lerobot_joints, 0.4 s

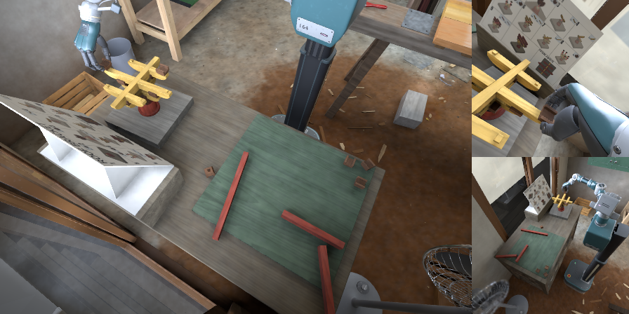R joints 106 72 -107 57 116 -58 -33, 614 -564 1067, 0 3 -100, 98 20 0, 30, tips 15 22 124, 23 67 125, 6 67 125, -10 43 56, -22 42 51. Torso joints 744. Base. Camera 928 241 1707, -38 -27 -88, -58 82 0
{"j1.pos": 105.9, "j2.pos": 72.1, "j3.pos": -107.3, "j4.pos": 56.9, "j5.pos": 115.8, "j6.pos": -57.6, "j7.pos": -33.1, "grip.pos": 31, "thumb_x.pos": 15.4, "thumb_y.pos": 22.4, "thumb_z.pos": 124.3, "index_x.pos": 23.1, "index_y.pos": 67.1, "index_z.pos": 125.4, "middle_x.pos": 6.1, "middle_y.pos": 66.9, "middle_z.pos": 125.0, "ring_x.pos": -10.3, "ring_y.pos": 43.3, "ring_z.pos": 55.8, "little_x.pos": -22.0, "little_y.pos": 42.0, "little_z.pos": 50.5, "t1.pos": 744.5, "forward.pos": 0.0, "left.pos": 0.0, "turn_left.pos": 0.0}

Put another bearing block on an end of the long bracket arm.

{"j1.pos": 105.7, "j2.pos": 72.2, "j3.pos": -107.2, "j4.pos": 57.3, "j5.pos": 115.5, "j6.pos": -57.3, "j7.pos": -33.0, "grip.pos": 15, "thumb_x.pos": 15.8, "thumb_y.pos": 32.1, "thumb_z.pos": 122.7, "index_x.pos": 22.7, "index_y.pos": 62.1, "index_z.pos": 124.0, "middle_x.pos": 6.0, "middle_y.pos": 63.5, "middle_z.pos": 123.6, "ring_x.pos": -10.4, "ring_y.pos": 43.5, "ring_z.pos": 55.7, "little_x.pos": -21.4, "little_y.pos": 41.6, "little_z.pos": 50.7, "t1.pos": 744.5, "forward.pos": 0.1, "left.pos": 0.0, "turn_left.pos": 0.0}
